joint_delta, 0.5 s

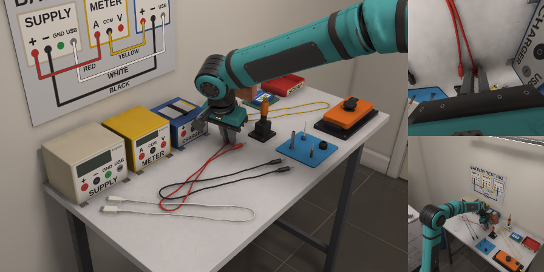R joints 9 9 110 -23 62 101, 686 -173 15, -5 -34 -94, 99 -15 0, 10. Camera 320 771 658, 36 -77 -53, -90 -43 1

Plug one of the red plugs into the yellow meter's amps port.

R451475499499484379490
